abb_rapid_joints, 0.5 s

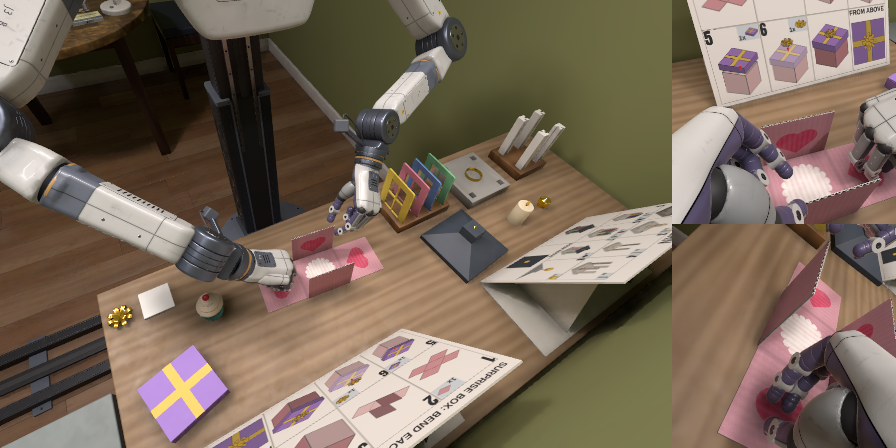R joints 52 44 -93 84 101 -33 -62, 463 -149 17, 0 0 -100, 14 99 0, 9, tips 15 35 124, 24 59 125, 6 59 125, -10 40 66, -21 39 59. L joints 31 39 -71 109 16 -38 85, 449 6 112, -7 -60 -80, -99 11 1, 10, tips 15 -28 124, 15 -64 125, 7 -44 74, -10 -40 66, -21 -39 59. Torso joints 843. Camera 796 -249 687, -48 36 -80, 50 86 8
T_ROB_R: MoveAbsJ [51.9,43.9,-93.2,84.0,101.2,-32.6,-61.7], vmax, fine, tool0;
T_ROB_R: g_MoveTo 9.2;
T_ROB_R: Set_thumb [14.9,34.7,124.4];
T_ROB_R: Set_index [23.9,59.1,125.2];
T_ROB_R: Set_middle [6.0,58.6,125.2];
T_ROB_R: Set_ring [-9.6,40.3,66.1];
T_ROB_R: Set_little [-21.2,39.2,59.4];
T_ROB_L: MoveAbsJ [30.5,39.2,-71.1,109.2,16.5,-38.1,84.9], vmax, fine, tool0;
T_ROB_L: g_MoveTo 10.3;
T_ROB_L: Set_thumb [15.1,-28.3,124.1];
T_ROB_L: Set_index [15.4,-63.8,125.1];
T_ROB_L: Set_middle [6.6,-43.5,73.9];
T_ROB_L: Set_ring [-10.2,-40.3,66.0];
T_ROB_L: Set_little [-21.2,-39.3,59.4];
Set_torso [843.4];

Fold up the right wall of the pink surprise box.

T_ROB_R: MoveAbsJ [51.1,43.6,-92.8,82.9,102.1,-32.6,-63.2], vmax, fine, tool0;
T_ROB_R: g_MoveTo 14.5;
T_ROB_R: Set_thumb [13.8,30.0,125.6];
T_ROB_R: Set_index [24.0,59.0,125.5];
T_ROB_R: Set_middle [6.0,58.8,125.3];
T_ROB_R: Set_ring [-9.6,40.3,66.2];
T_ROB_R: Set_little [-20.9,39.2,59.4];
T_ROB_L: MoveAbsJ [25.2,37.0,-69.8,106.2,11.4,-33.8,86.5], vmax, fine, tool0;
T_ROB_L: g_MoveTo 11.5;
T_ROB_L: Set_thumb [15.0,-28.2,124.4];
T_ROB_L: Set_index [14.6,-65.6,125.5];
T_ROB_L: Set_middle [6.1,-43.5,74.3];
T_ROB_L: Set_ring [-9.7,-40.3,66.4];
T_ROB_L: Set_little [-21.2,-38.8,59.7];
